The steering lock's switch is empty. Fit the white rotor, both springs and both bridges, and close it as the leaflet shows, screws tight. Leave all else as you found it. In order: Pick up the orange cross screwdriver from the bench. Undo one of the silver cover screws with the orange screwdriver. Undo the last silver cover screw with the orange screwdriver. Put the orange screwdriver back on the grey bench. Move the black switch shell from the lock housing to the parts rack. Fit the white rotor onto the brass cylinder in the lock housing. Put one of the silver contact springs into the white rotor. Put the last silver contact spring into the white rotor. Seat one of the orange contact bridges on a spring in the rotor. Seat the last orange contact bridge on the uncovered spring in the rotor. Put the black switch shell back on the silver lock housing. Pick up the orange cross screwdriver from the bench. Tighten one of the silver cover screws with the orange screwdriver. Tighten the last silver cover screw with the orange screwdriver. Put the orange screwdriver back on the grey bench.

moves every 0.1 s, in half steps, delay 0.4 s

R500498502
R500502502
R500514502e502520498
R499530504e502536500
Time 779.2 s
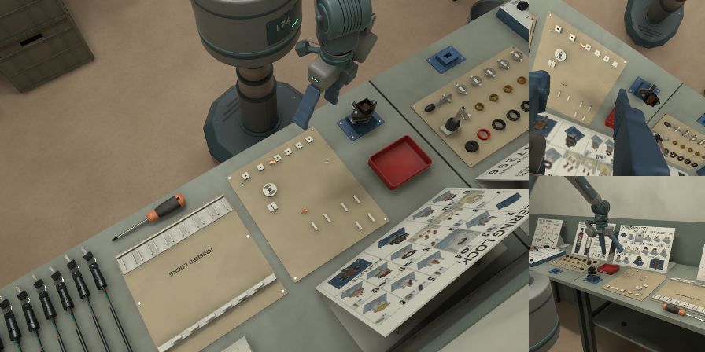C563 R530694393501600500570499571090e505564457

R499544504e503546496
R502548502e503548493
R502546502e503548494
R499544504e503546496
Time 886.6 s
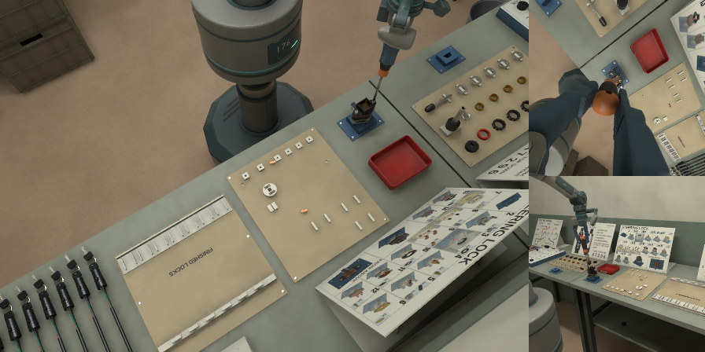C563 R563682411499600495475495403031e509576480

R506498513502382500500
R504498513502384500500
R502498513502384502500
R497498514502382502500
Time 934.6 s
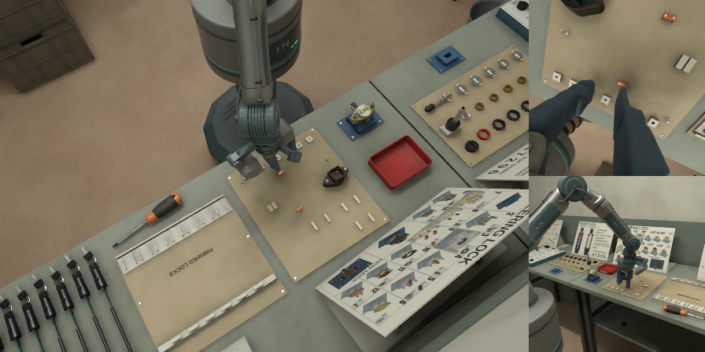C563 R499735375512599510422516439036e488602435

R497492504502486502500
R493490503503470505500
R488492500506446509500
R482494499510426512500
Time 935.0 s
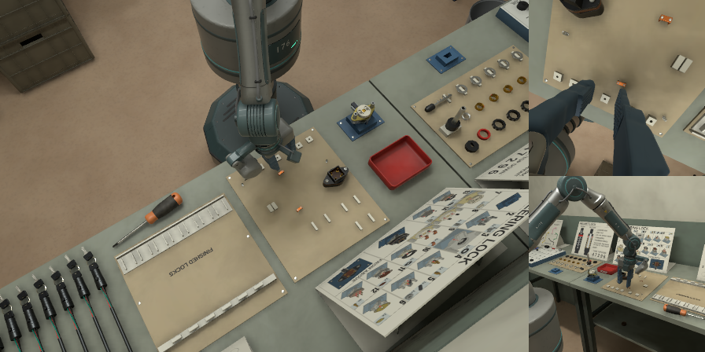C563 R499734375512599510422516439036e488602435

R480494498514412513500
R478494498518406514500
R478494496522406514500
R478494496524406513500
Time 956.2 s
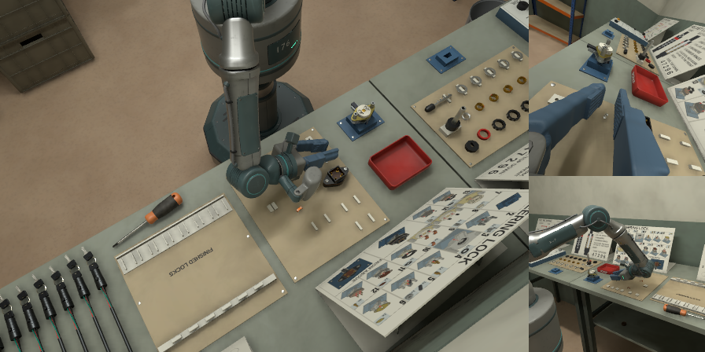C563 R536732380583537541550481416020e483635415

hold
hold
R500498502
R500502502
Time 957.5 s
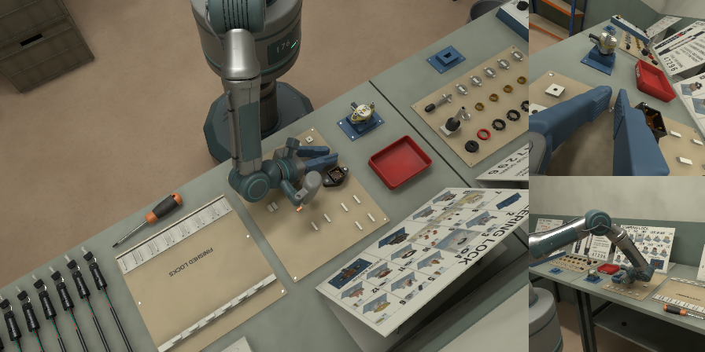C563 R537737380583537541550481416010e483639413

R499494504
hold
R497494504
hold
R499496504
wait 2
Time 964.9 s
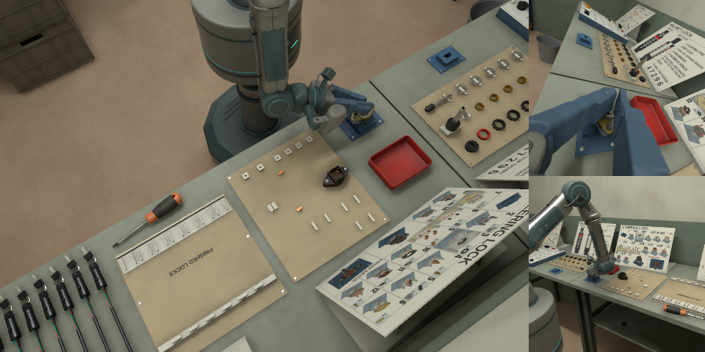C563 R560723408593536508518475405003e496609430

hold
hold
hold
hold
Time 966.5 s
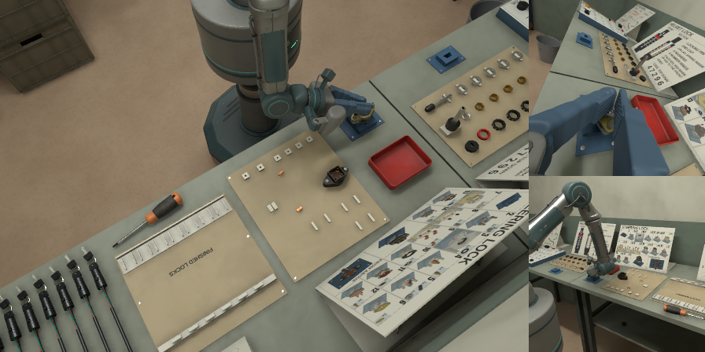C563 R560723408593536508518475405003e496609429

hold
hold
hold
R500498502
hold
hold
hold
hold
hold
hold
R500496502
hold
R500498502
hold
R500498502
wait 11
R499498504
hold
hold
hold
hold
hold
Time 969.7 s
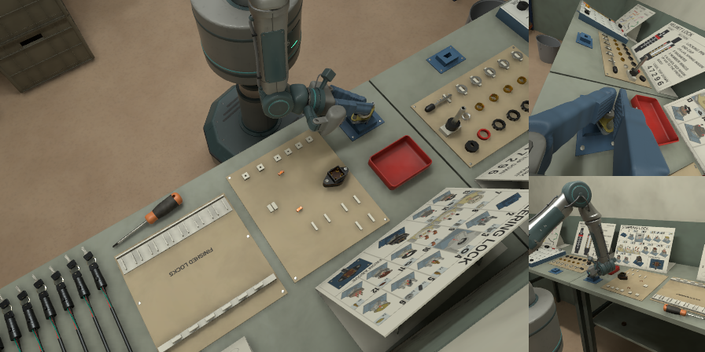C563 R560723408593536508518475405003e496609429

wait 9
R502496502
hold
hold
R500498502
hold
hold
R500498502
hold
hold
R500498502500500500503
hold
hold
hold
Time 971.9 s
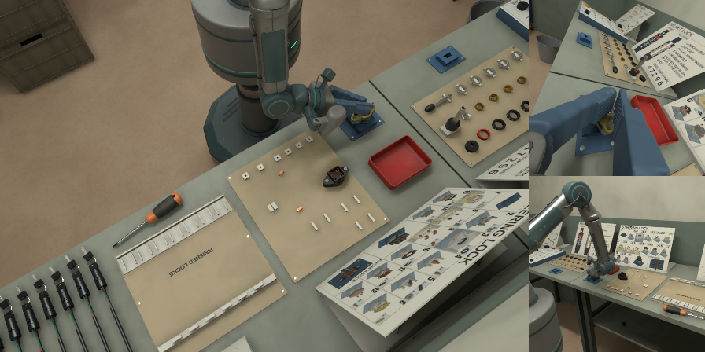C563 R560723407593536509518475405003e496609429

hold
R501496504
hold
hold
R500496502
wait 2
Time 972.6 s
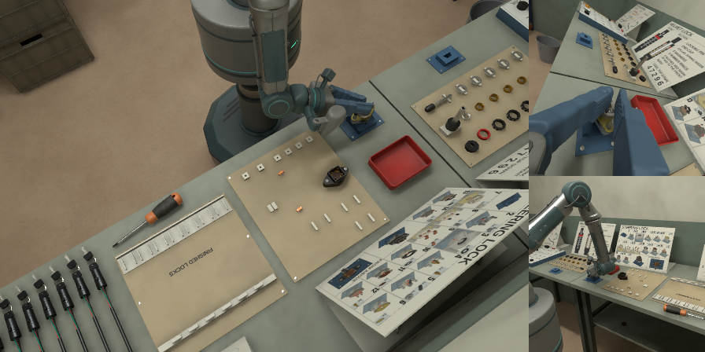C563 R560723408593536509518475405008e496609429

hold
R498480498500502500500
R492462488500506502500
R473462462500518502500
R457474439500530502500
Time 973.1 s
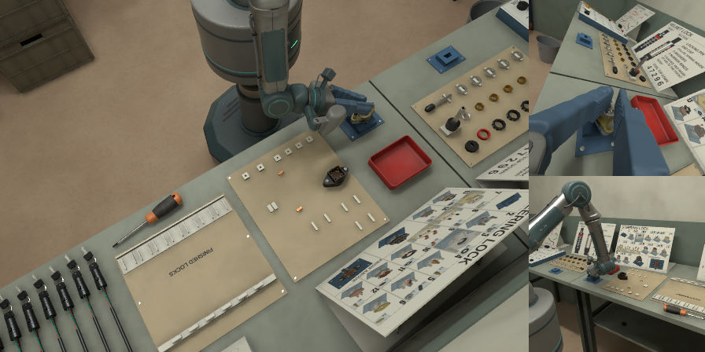C563 R560723408593536509518475405008e496609430

R466488455500522502500
R489494486
hold
hold
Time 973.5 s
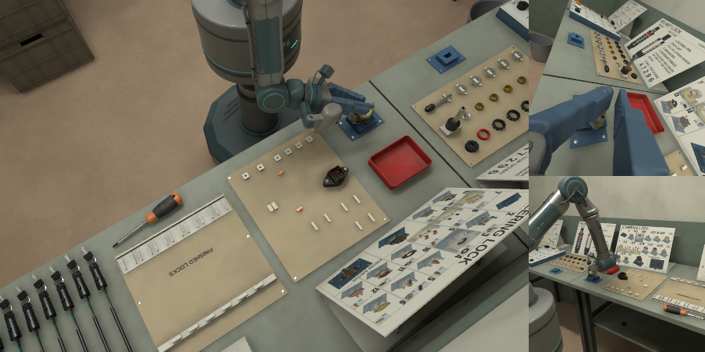C563 R556717402593537500510475404008e493604433

R471498460500522502522
R440496417501540504500
R425496400504546503500
R427498401504548503500
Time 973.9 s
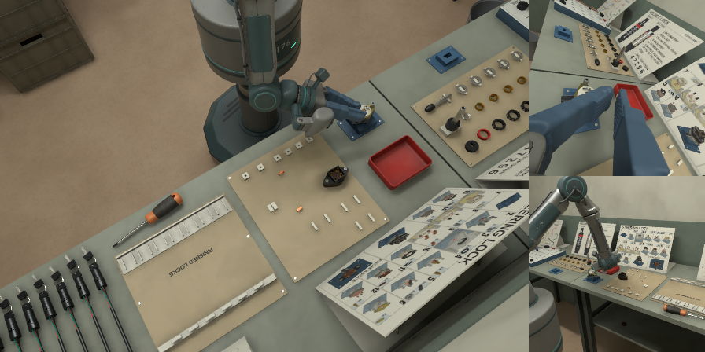C563 R553716397592538494504475403008e490603434

R427500401506550503500
R427498401506550503500
R425500400506550503500
R427504403506548501500
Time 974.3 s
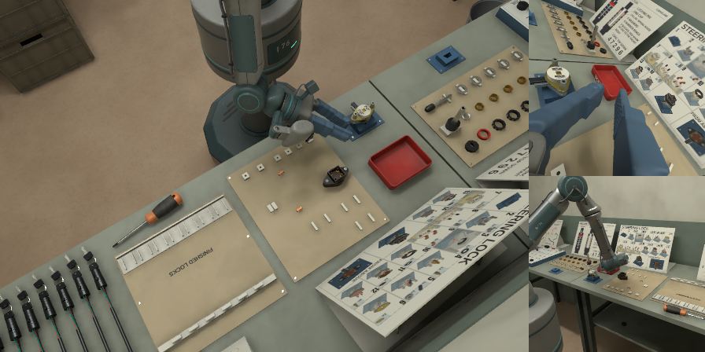C563 R541716380587539470478477405030e485602434

R433522414506546499500
R443542428506544499500
R456550445506538499500
R467546459504530499500
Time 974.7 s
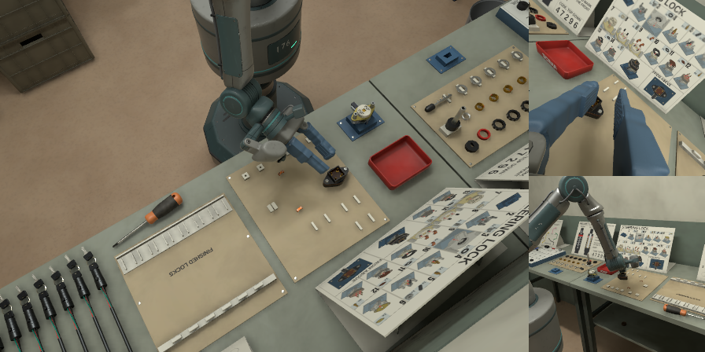C563 R526716358571543444446481418030e481602434

R481536480502518500500
R493526495
R500512502
R500502502
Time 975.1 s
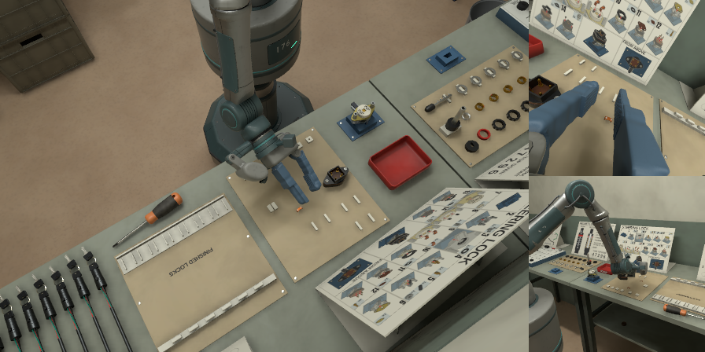C563 R514725343553545428425486436030e481609429

hold
hold
hold
hold
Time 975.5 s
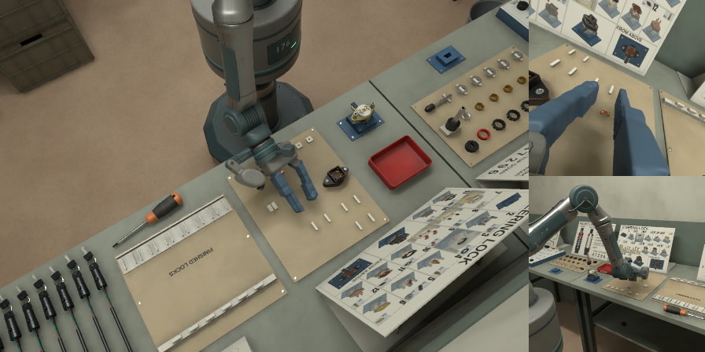C563 R513730341549545426421486440030e482613426

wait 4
R498510500498502500490
R496522497
R498526498
R498518500
R499508504
hold
hold
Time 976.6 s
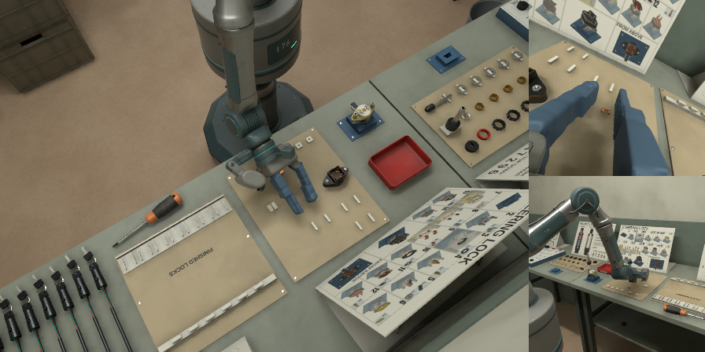C563 R512733341549545425421486440030e482616424

hold
hold
R500500502
R500502502
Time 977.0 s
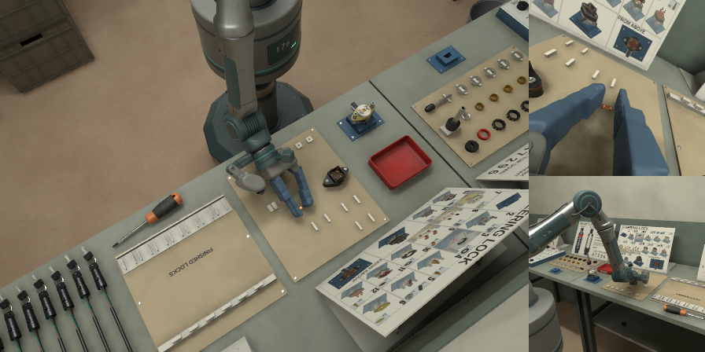C563 R512736341548545425421486440020e482618423

R500504502
R502504502
R500496502
R500496502
hold
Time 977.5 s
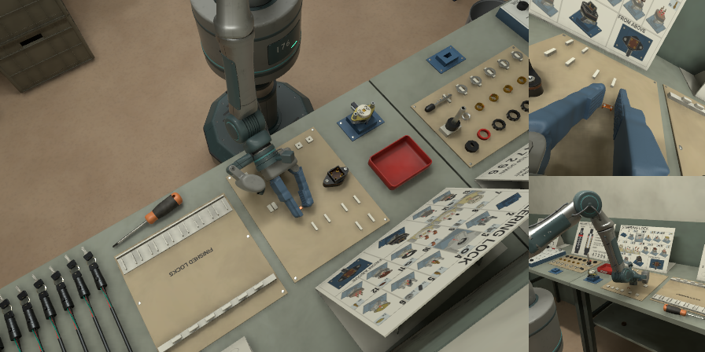C563 R512737340549545425421486440020e482619422

hold
hold
hold
R501498504
R503498505
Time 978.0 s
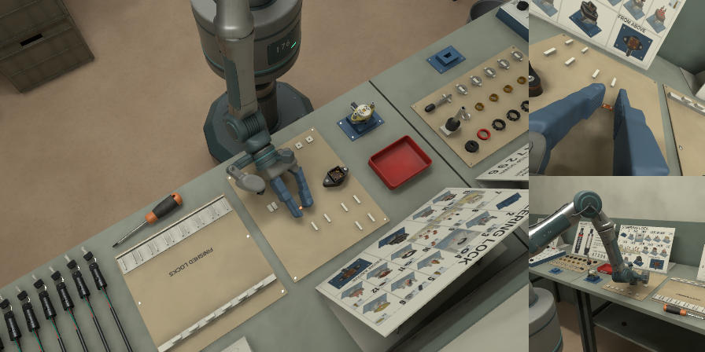C563 R512737340548545425421486440020e482619422

hold
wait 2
R501498504500500500492
hold
hold
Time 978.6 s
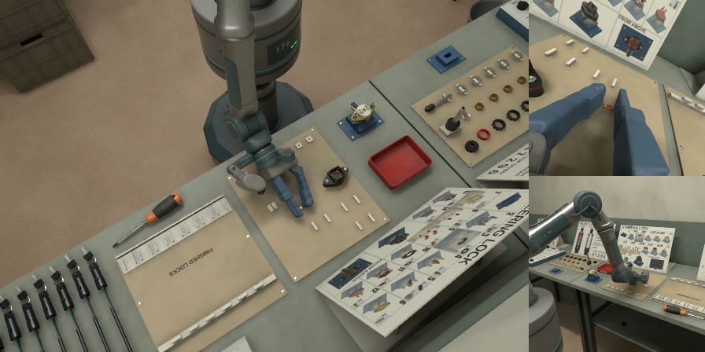C563 R512737341548545425421486441019e482619422

hold
hold
hold
hold
hold
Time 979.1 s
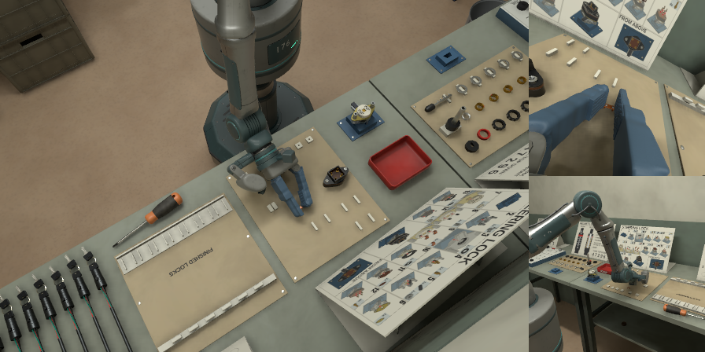C563 R513737341548545425421486441015e482619422

R503476507498498500500
R511454514498490500500
R534440543494470499500
R557444574491448496500
R573458597491434496500
R583472611493428497500
R586480616494426497500
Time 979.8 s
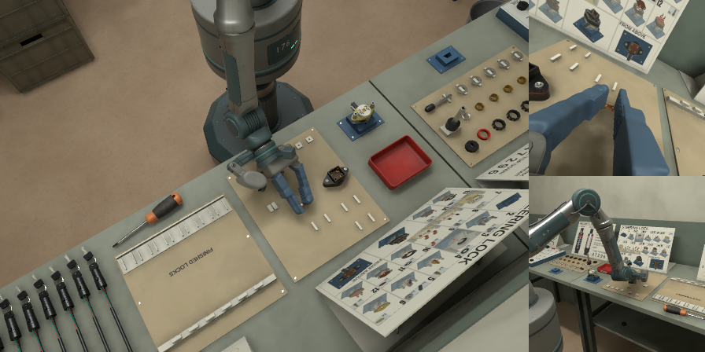C563 R514733342551544426423485438015e482615425

R583480618496426497500
R579482617500426500500
R577482617502426502500
R574484614503428505500
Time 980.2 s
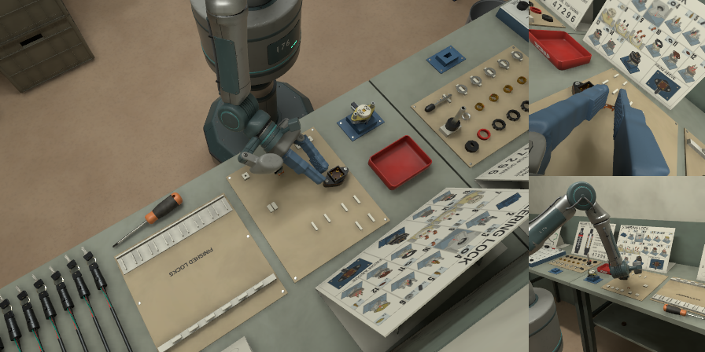C563 R528724361578540451455481413015e480610428

R569484609504434509500
R558488592506442509500
R545492574505454507500
R526506544503472505500
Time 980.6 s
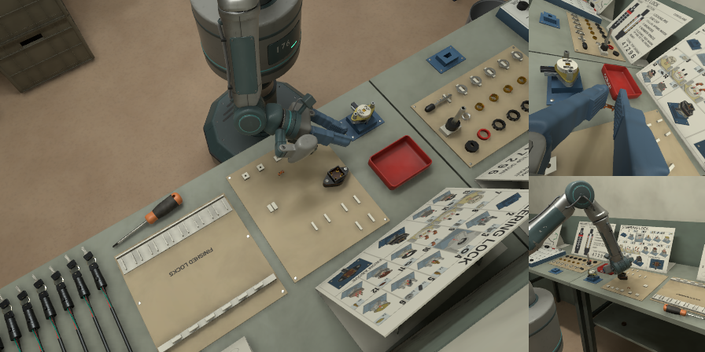C563 R546720385592540497506480402015e486609429

R510518520
R503514507
hold
hold
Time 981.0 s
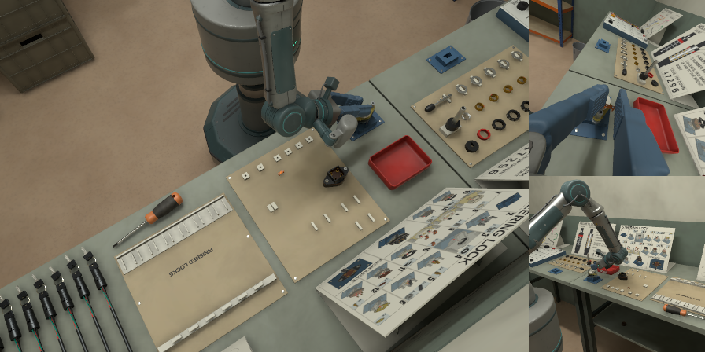C563 R559718405582545536546485413015e497608431

hold
hold
hold
hold
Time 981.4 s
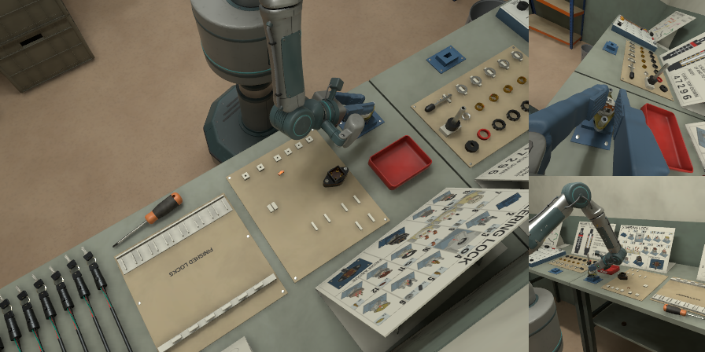C563 R560721407580545540551486415015e499610429

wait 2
R499502506500498500500
R498508508
R499508506500498498500
R499504504
R500502502
hold
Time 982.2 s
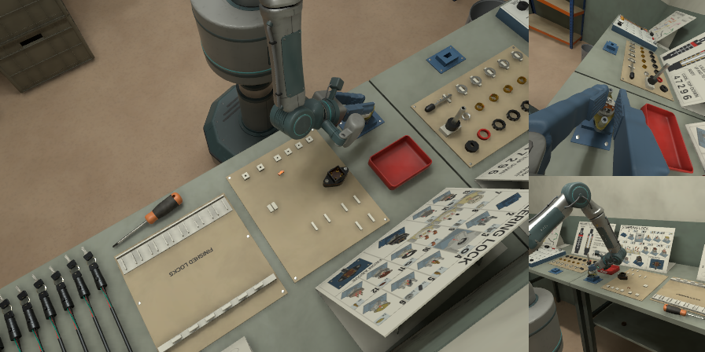C563 R560721408580545540551486415015e499611429

hold
hold
hold
hold
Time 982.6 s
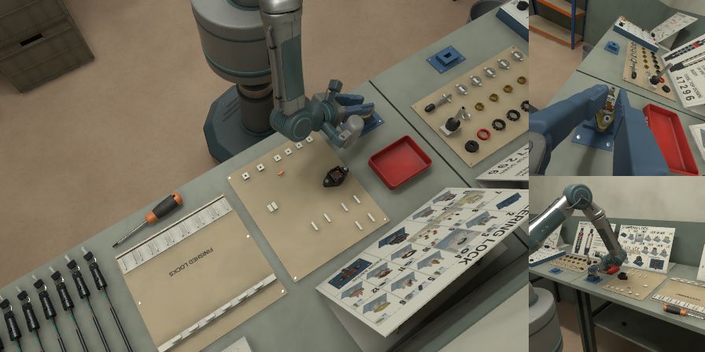C563 R560723408580544541552486416015e499612428

R500498502500502500500
R500500502
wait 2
R500500502
hold
R500498502
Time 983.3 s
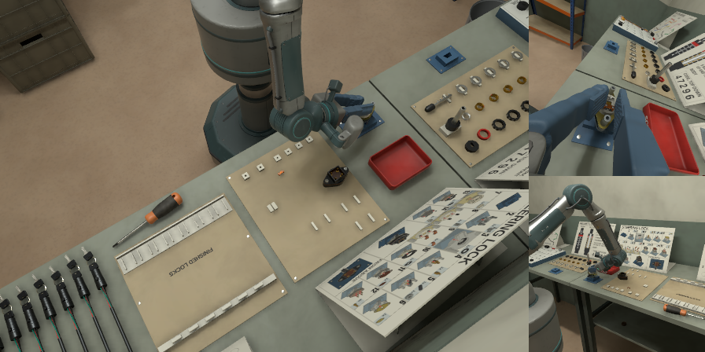C563 R560723408580544540551486415015e499612428

hold
hold
hold
hold
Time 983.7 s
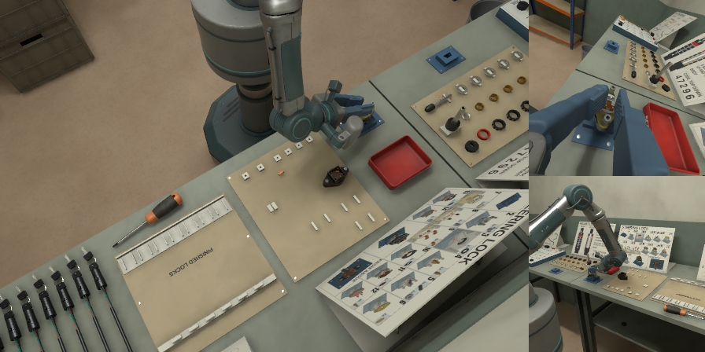C563 R560723408580544541551486415015e499613428

hold
R501498504
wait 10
R500498502500500502515
R500498502500500502503
hold
hold
R499496504
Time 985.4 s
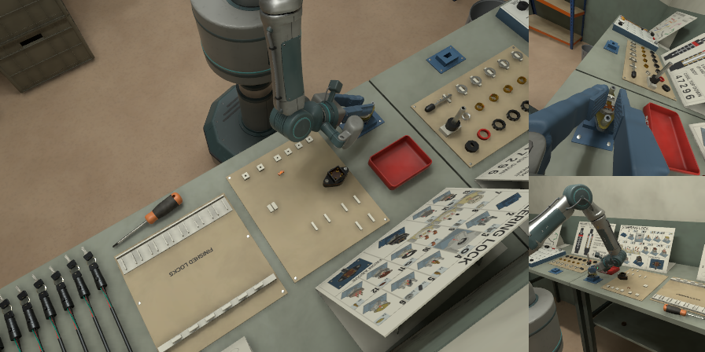C563 R560723408580544541551486415015e499612428

hold
hold
R502496502
hold
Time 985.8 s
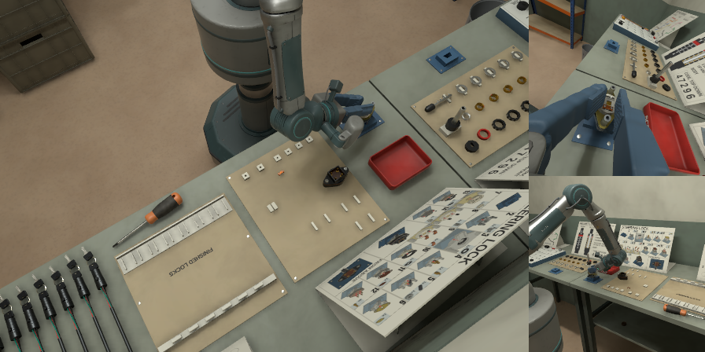C563 R560723408580545541551486415017e499612428

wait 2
R496480499498504498500
R489466492498508498500
R462474472499528494500
R443494457500544490500
R453502469500534492500
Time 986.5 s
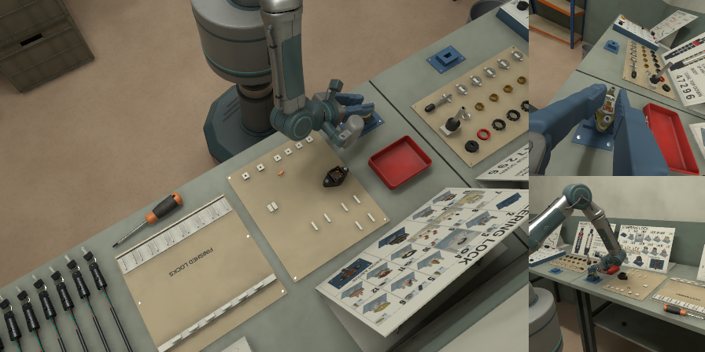C563 R560723408580545540551486415018e499612428

R483502491
hold
R504498503
hold
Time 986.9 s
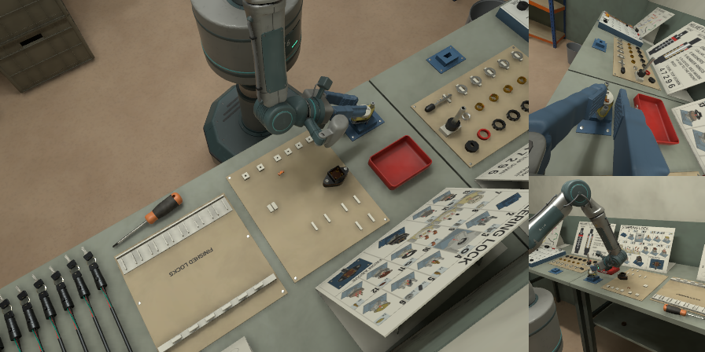C563 R553719402588541524533484407018e491608430

hold
R461502472499530496512
R421508442500560490500
R399512430502572492500
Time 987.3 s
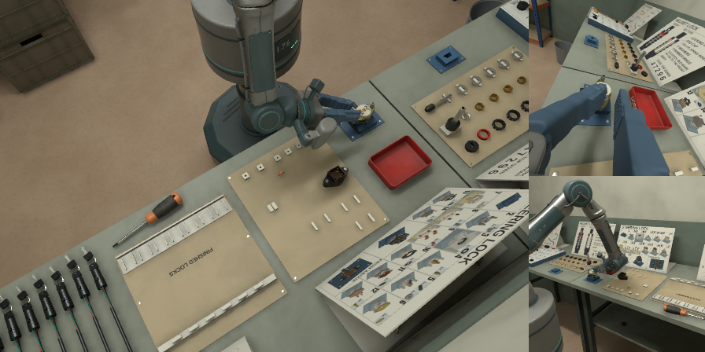C563 R551720400590540519528483405018e490608430

R402516428503572496500
R402516428502572500500
R399516430503574505500
R401514434507570507500
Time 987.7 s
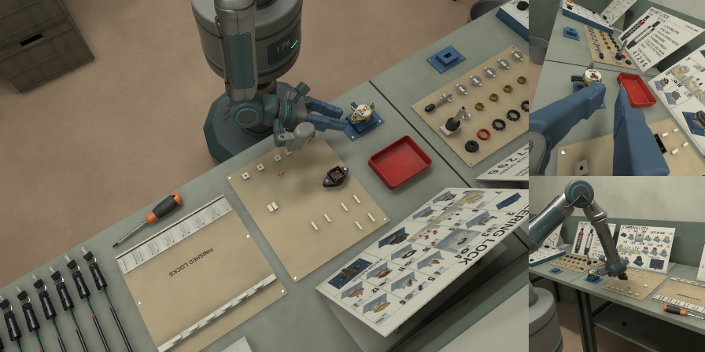C563 R540721392593536494500483401027e482609429

R407514442508564510500
R420514450508554510500
R438512464507544507500
R463516479503528505500
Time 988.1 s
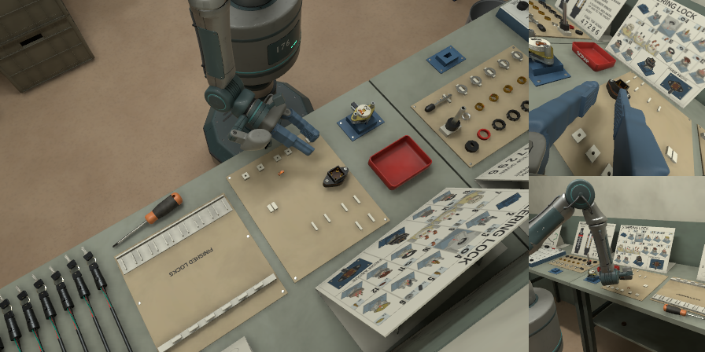C563 R518725376577538448450485415030e472609430

R485518493
R496512499
hold
hold
